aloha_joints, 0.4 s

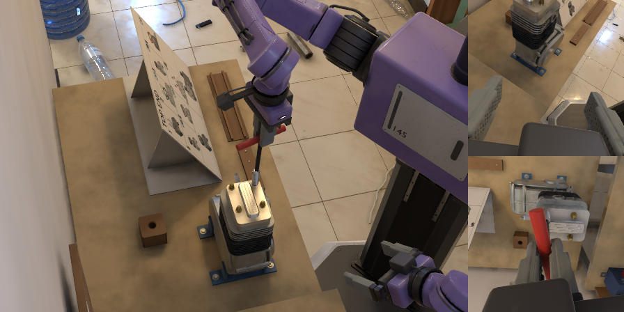R joints 135 71 73 130 73 126 34, 352 -244 449, 1 0 -100, 33 95 0, 13. L joints 106 65 70 124 -27 -53 -47, 395 63 365, -10 -80 -59, -99 13 0, 94. Torso joints 825. Base. Camera 1100 269 1592, -47 -37 -80, -66 75 5
[1.858, 1.128, 1.225, 2.168, -0.477, -0.925, -0.828, 1.00, 2.357, 1.238, 1.282, 2.263, 1.277, 2.195, 0.592, 0.14, 0.825, 0.000, 0.000, 0.000]

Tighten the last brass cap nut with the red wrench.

[1.858, 1.128, 1.225, 2.170, -0.477, -0.924, -0.827, 1.00, 2.344, 1.237, 1.292, 2.257, 1.277, 2.201, 0.869, 0.11, 0.825, 0.000, 0.000, 0.000]
